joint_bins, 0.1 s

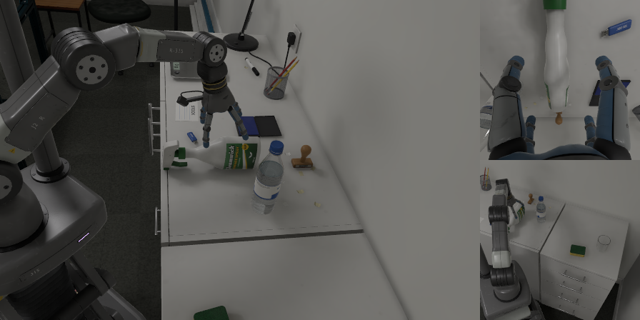R joints -72 42 61 -7 65 -15, 205 498 139, 17 16 -97, -1 99 16, 126, tips 0 -73 123, 72 0 123, 0 72 123, -72 0 123. Torso joints 201. Camera 635 -148 723, -37 65 -66, 81 58 12

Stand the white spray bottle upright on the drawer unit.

129 133 130 128 121 128 255 128 128 128 128 128 128 128 128 128 128 128 128 128
